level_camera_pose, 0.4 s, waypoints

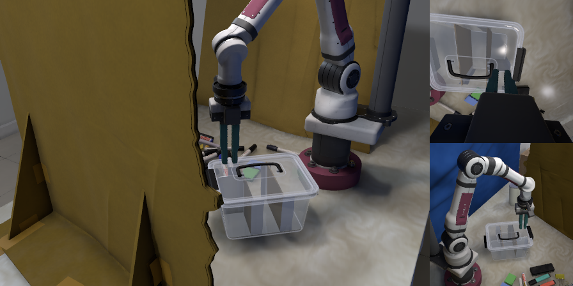R 17 447 775, -2 100 0, -99 -2 -14, 10. Camera 620, -2 47 88, 100 3 0
R504612444498600500401498486010

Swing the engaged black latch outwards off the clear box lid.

R502618443498600500401498486010
